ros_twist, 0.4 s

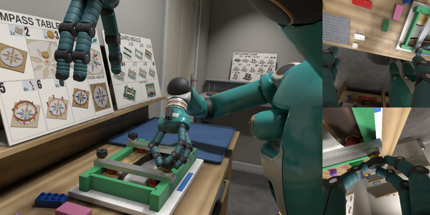R 395 104 970, -2 74 -67, -96 18 22, 17, tips 0 -21 146, 12 20 147, -12 6 146. L 470 337 1199, 0 0 -100, 0 -100 0, 126, tips 0 75 145, 12 -74 147, -12 -74 147. Base. Camera 298 702 1218, 19 -96 -19, -98 -20 5

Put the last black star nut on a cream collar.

right_twist: {linear: {x: 0.000, y: 0.000, z: 0.000}, angular: {x: 0.00, y: 0.00, z: 0.00}}
right_gripper: {position: 0.024}
right_thumb: {thumb_x: 0.000, thumb_y: -0.036, thumb_z: 0.008}
right_index: {index_x: 0.000, index_y: 0.036, index_z: 0.008}
right_middle: {middle_x: 0.000, middle_y: 0.029, middle_z: 0.010}
left_twist: {linear: {x: 0.000, y: 0.000, z: 0.000}, angular: {x: 0.00, y: 0.00, z: 0.00}}
left_gripper: {position: 0.126}
left_thumb: {thumb_x: 0.000, thumb_y: 0.000, thumb_z: 0.000}
left_index: {index_x: 0.000, index_y: 0.000, index_z: 0.000}
left_middle: {middle_x: 0.000, middle_y: 0.000, middle_z: 0.000}
cmd_vel: {linear: {x: 0.000, y: 0.000}, angular: {z: 0.000}}
